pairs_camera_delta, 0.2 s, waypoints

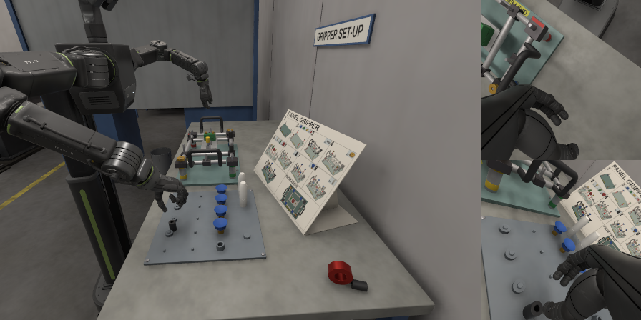R -194 129 657, 1 90 43, 77 -29 58, 30, tips 13 18 105, 20 60 105, 5 61 106, -8 34 55, -18 32 50. L -194 -333 1350, 16 32 93, -7 -94 34, 32, tips 12 -17 104, 20 -61 106, 5 -62 105, -8 -34 55, -18 -33 50. Base. Camera 477, -1 -90 -43

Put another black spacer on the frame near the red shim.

R: position x=-4 y=+24 z=+0 rotation rx=-0.5 ry=+1.2 rz=+0.7 grip=+1 thumb thumb_x=+0 thumb_y=+0 thumb_z=+0 middle middle_x=+0 middle_y=+0 middle_z=+0 little little_x=+0 little_y=+0 little_z=+0 | L: position x=+0 y=+0 z=+0
